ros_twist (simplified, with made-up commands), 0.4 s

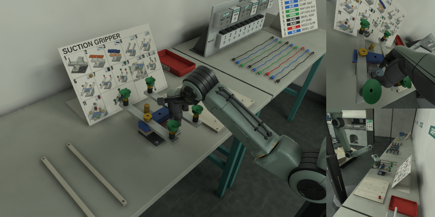R 303 -450 89, -1 1 -100, -16 -99 -1, 18, tips 20 31 149, 21 80 150, 9 54 76, -13 52 67. Base. Camera 611 143 669, -32 -71 -62, -93 36 6

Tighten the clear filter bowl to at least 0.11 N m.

twist: {linear: {x: 0.000, y: 0.000, z: 0.000}, angular: {x: 0.08, y: 0.01, z: 0.01}}
gripper: {position: 0.020}
thumb: {thumb_x: 0.000, thumb_y: 0.000, thumb_z: 0.000}
index: {index_x: -0.001, index_y: 0.003, index_z: 0.000}
middle: {middle_x: 0.000, middle_y: -0.004, middle_z: 0.022}
ring: {ring_x: 0.000, ring_y: -0.005, ring_z: 0.016}
cmd_vel: {linear: {x: 0.000, y: 0.000}, angular: {z: 0.000}}
